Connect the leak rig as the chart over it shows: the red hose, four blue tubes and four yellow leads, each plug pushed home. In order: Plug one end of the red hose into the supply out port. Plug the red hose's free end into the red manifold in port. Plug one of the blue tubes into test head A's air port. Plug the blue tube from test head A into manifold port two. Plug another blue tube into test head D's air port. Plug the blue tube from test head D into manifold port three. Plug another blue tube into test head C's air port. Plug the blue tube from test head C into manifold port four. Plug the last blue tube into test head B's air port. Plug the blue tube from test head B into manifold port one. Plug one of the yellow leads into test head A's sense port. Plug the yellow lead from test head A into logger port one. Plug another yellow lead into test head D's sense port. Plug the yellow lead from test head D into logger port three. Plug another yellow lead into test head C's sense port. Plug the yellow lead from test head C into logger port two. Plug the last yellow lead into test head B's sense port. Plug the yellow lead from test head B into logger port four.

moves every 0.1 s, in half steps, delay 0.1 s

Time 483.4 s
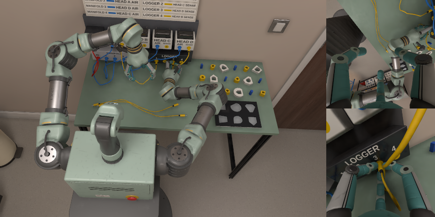C558 R526775498515517597554581478019t500481645i515508645m486508645e566724409 L487715431518598499503500600074t500545646i539477647m461477646e412681418

Rt500498501i503502501m496502501
Rt500501500
hold
Rm501500500
R497494490
R497492474
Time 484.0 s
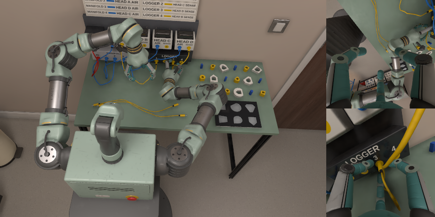C558 R526775498515517597554581478037t500474647i523513647m477513647e566724409 L487715430518598499503500600074t500545646i539477647m461477646e412681418

R496488462t500492500i507504500m493505500
R496488460t500483500i514508500m485509500
R496488464t500477500i520512500m478513500
R497490470t500481500i518510500m477514499e504498498
R495488470m480512498
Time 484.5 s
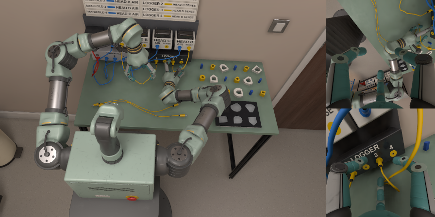C558 R526773491515517597554581478066t500458647i535520647m465520647e569725407 L487715430518598499503500600074t500545646i539477647m461477646e411681418

R495486468m486508498
R496482462m497502499
R498478456t500499500m505497501
R497474448m507496501
R496470440
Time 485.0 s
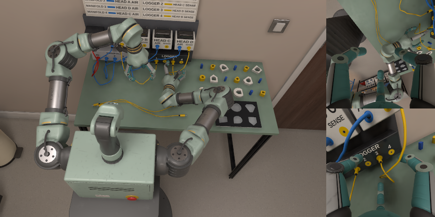C558 R525770483515517597554581478094t500446647i546526647m449529646e573724405 L487715430518598499503500600074t500545646i539477647m461477646e411681418

R497466432
R497462426e524498481
R498468438
R496478462
hold
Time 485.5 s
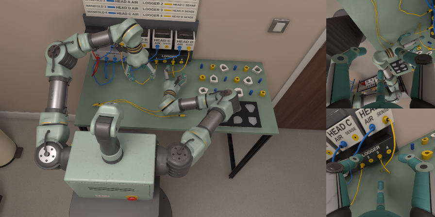C558 R525764469515517597554581478092t500446647i546526647m453527646e578724401 L487715430518598499503500600074t500545646i539477647m461477646e411681418

hold
hold
R498498498
hold
hold
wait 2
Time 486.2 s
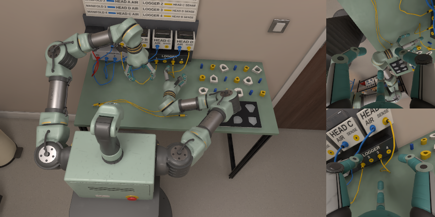C558 R525763469515517597554581478092t500446647i546526647m453527646e579724401 L487715430518598499503500600074t500545646i539477647m461477646e411681418

hold
R499488486493504513500t500505500i494497500m507496500 L475532492498500504500t500508500i507496500m493496500
R501480474487506527500t500510500i490494500m511494500 L453568489497500508500t500516500i514492500m486492500
R503472466482508538500t500510500i490494500m511494500 L434598487495500511500t500522500i520489500m480489500
R502470464480510540500t500511500i491495500m509495500 L430604485495500511500t500526500i522487500m478487500
R504470463480510540500t500506499i492496498m508495499 L430606483495500511500t500519501i519489500m481489500
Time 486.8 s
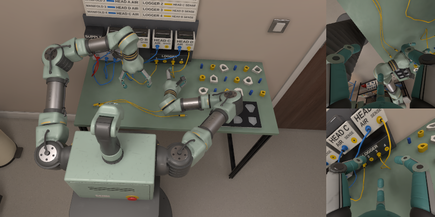C558 R525761465515527595540586469070t500456647i537521647m463522646e582723399 L479727429513599497503502600113t500565647i556468647m445468647e406687420

R508472461480510540500t500502500i497499500m502499500 L434604485495500511500i512493499e453574509
R512476461482510540500t500506499i493496499m506496499e535470470 L436606484495500511500t500506499
R516478460482508540500t500514497i484491496m515491496 L438606484493500511500t500504499
R518480460480508540500t500503500i497498500m504498500 L438604486495502511500t500502499
R520480458480510540500t500496501i506503501m495503501 L441602490495500511500
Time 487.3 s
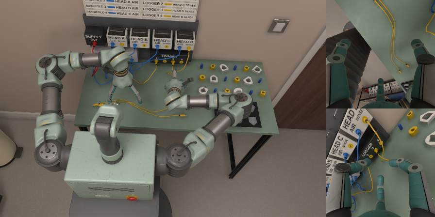C558 R528756457511544589510588455041t500470645i523514644m476514644e589717392 L465751426505600493502507600142t500583647i571459647m429459647e394703422

R520480458480510540500m491505502 L449596491497500508500t500499500
R520482458480510540500 L459590492497500506500
R520484460480510540500 L473584495
R518486462480512538500 L484578498
R515488466478514536500 L492570499
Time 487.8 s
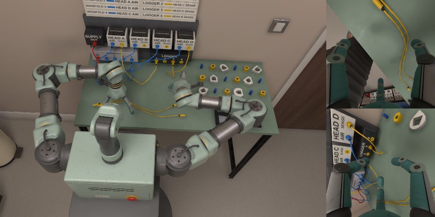C558 R532754449502558581483580443058t500463646i532518646m468518646e598712380 L456770425500600491502509600142t500582646i571459647m429459647e387715420

R511490471475518533500 L496560498
R507494473473522531500 L498550500
R506496475473524527500 L498540498
R504498478472524525500 L498532498
R504500479470524525500 L499524494
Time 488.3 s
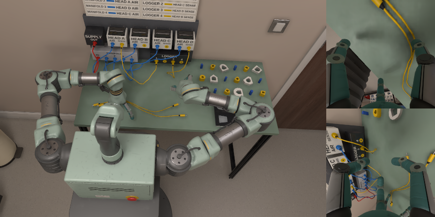C558 R535753442496573568453559434058t500463646i532518646m468518646e602709374 L455784425500600491502509600142t500582646i571459647m429459647e386724420

R504500479470526525500 L502516482
R504500478470526525500 L507506467
R502500478470526525500 L510500459
R502500478470524525500 L510498455
R504500478471524527500 L510498455
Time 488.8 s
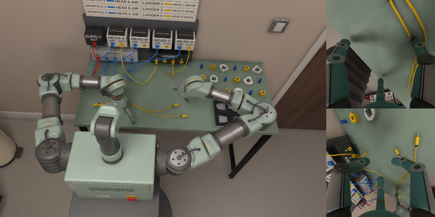C558 R536754437493585553433536434058t500463646i532518646m468518646e602705372 L456787421500600491502509600142t500583646i571459647m429459647e387727420

R504500479473526527500 L507498453t500499501
R506500479472526525500 L507498453
R504500479472526525500 L509500453t500498501
R504500479470524525500 L509500453
R504500479470524525500 L510496457
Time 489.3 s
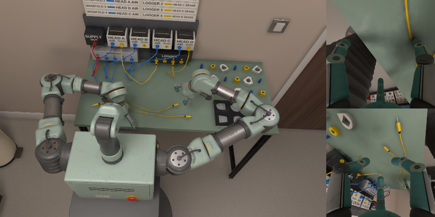C558 R537755432483592534416504446058t500463646i532518646m468518646e604705370 L459787410500600491502509600142t500583646i571459647m429459647e389729420

R506502479470524525500 L507480471t500497501
R506502477470526525500 L505466489t500494500i496502500m503502500
R506502479470526525500 L507460507500500500500t500488500i489506500m510506500
R504502479470526525500 L510464519502500500500t500489500i490506500
R504502479472526525500 L515476527504500500500t500491499i491505499m509505499
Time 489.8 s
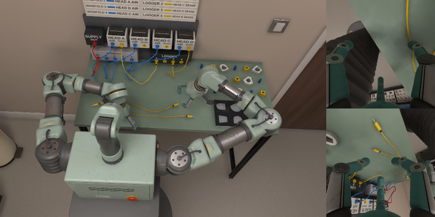C558 R539756428471594519410479463058t500463646i532518646m468518646e605705366 L461783406500600491502509600136t500575647i566462647m434462647e392727421

R506502477472524525500 L519486532504500500500t500494499i491505499m509505499
R506502477473524527500 L522494536504500500500t500495500i490506500m509505500
R506502477471524527500 L524500536506500499500t500495500i489506500m510506500
R506502477470526525500 L526502536506500499500t500494500i489507500m511506500
R506502479472524523500 L526502536506500499500t500492500i489506500m510506500
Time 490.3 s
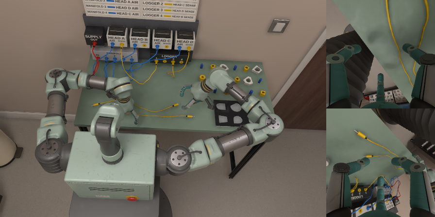C558 R540757423453588505412454490058t500463646i532518646m468518646e607708362 L466780415500600494502506600101t500562647i548472646m450471647e395724422

R502500484482516516500 L526500538506500499500t500492500i489506497m510506499
R499498492491508509500 L526500538506500499500t500491500i490506493m510506495
R498498496 L524500540506500499500t500492500i489506488m510506491
L524500536506500499500t500492500i489506489m512507487
L515500525t500488494i490506493m510506491
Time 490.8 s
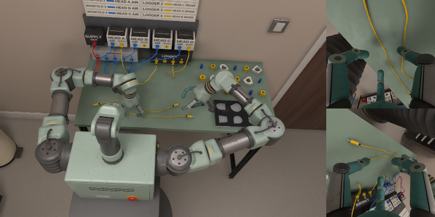C558 R541757421445584501416445503058t500463646i532518646m468518646e608709359 L472781423500600498502502600066t500549647i530482637m467481640e401722423

L507498511t500488491i491506497m510505495
Lt500489489i490506500m509505499
Lt500488491i496502500m509505499
Lt500490495i496502500m505503500
Lt500492498i497502500m504502500
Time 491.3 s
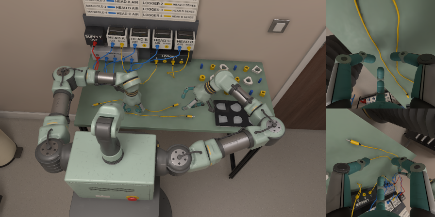C558 R541757421445584501416445503058t500463646i532518646m468518646e608709359 L474781426500600499502501600032t500530634i518489633m482489633e403722424

Lt500495500
Lt500496500
Lt500496500
Lt500496498i495502497m504503497
Lt500497500i499500500m500501500
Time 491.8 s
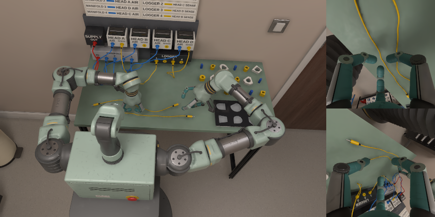C558 R541757421445584501416445503058t500463646i532518646m468518646e608709359 L474781426500600499502501600023t500522633i516491633m485491633e403722424

Lt500498499i497501499m503502499
Lt500495497i494504496m506503496
L500500496500502500500t500498501i502499501m499499501
L505516493500512500500
L511534489500526500500t500501502
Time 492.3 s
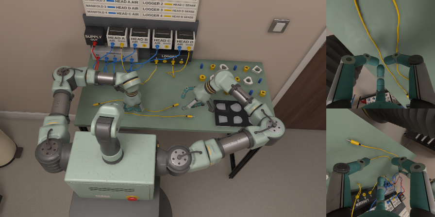C558 R541757421445584501416445503058t500463646i532518646m468518646e608709359 L474781426500600499503501600014t500517632i512493631m488493631e403722424

L513546487500532500500i502499501
L513544487500532500500
L509540487500524500500
L505532489502516498500
L501522494
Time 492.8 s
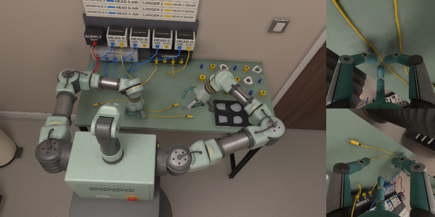C558 R541757421445584501416445503058t500463646i532518646m468518646e608709359 L477791424500600499524501597019t500518633i515491633m485492633e407726423

hold
L498500498500500500500
Lt500496500i497502500m503502500
Lt500495500i496503500m504503500
Lt500495500i496503500m504503500
